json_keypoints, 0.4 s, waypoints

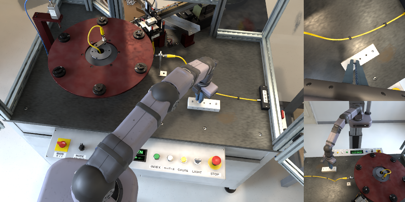R 580 -313 857, 10 -8 -99, -64 -76 0, 8. Camera -92 -160 1907, 52 5 -85, 12 -99 1
{"arm": {"points": [568.9, -303.9, 976.0, 589.4, -302.8, 856.9, 571.5, -324.0, 856.9]}}

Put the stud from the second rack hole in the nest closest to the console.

{"arm": {"points": [566.6, -289.8, 1046.5, 586.0, -289.1, 927.3, 569.4, -309.0, 927.3]}}
